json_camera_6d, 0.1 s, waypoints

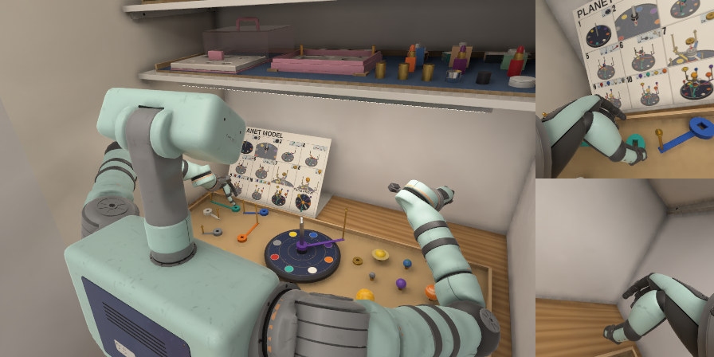R 469 78 925, 28 51 81, 85 -53 4, 35, tips 13 6 104, 13 71 105, 5 37 62. L -128 77 1296, 48 78 40, -3 47 -88, 36, tips 13 -6 104, 12 -72 105, 5 -36 62. Base. Camera 737, -6 -88 -48
{"right": {"position": [0.469, 0.078, 0.925], "rotation": [-0.452, -0.675, 0.583, 0.846, -0.532, 0.039], "gripper": 0.035, "thumb": [0.013, 0.006, 0.104], "index": [0.013, 0.071, 0.105], "middle": [0.005, 0.037, 0.062]}, "left": {"position": [-0.128, 0.077, 1.296], "rotation": [0.874, -0.413, -0.256, -0.034, 0.474, -0.880], "gripper": 0.036, "thumb": [0.013, -0.006, 0.104], "index": [0.012, -0.072, 0.105], "middle": [0.005, -0.036, 0.062]}, "base": [0.000, 0.000, 0.000]}

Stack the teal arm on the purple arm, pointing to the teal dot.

{"right": {"position": [0.469, 0.078, 0.925], "rotation": [-0.451, -0.676, 0.583, 0.846, -0.532, 0.039], "gripper": 0.035, "thumb": [0.013, 0.006, 0.104], "index": [0.013, 0.072, 0.105], "middle": [0.005, 0.037, 0.062]}, "left": {"position": [-0.127, 0.090, 1.303], "rotation": [0.871, -0.413, -0.267, -0.044, 0.477, -0.878], "gripper": 0.036, "thumb": [0.013, -0.006, 0.104], "index": [0.012, -0.071, 0.105], "middle": [0.005, -0.036, 0.062]}, "base": [0.000, 0.001, -0.001]}
